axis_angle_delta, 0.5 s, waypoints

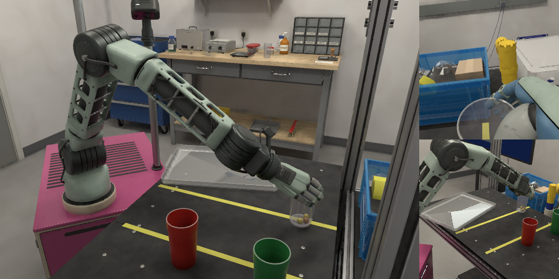R 838 442 107, -28 66 -70, 92 39 -1, 57, tips 13 5 105, 18 74 105, 3 75 105, -11 73 102, -23 71 92. Camera 1380 -33 528, -85 34 -39, 37 93 0

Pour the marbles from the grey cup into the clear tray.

position: -6.4 -1.9 3.8; rotation: -0.99 -0.12 -0.09 11.1; gripper: 4.2; thumb: 0.0 2.7 -0.4; index: -0.1 -1.4 -0.1; middle: 0.0 -0.8 -0.1; ring: 0.0 -0.4 0.0; little: 0.0 0.1 0.0
